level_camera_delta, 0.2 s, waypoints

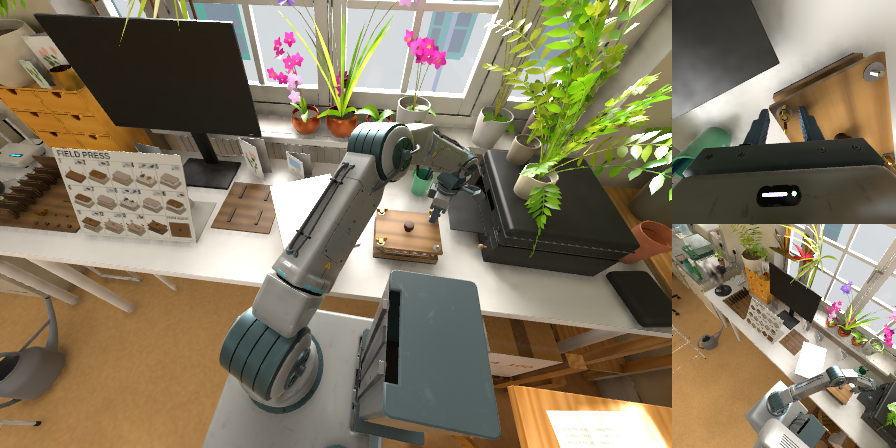R 336 685 562, 0 100 0, -50 0 -87, 42. Base. Head -80 53. Camera 773, 0 80 61, 100 0 0

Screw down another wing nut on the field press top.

R500496501500500500500 B500500500
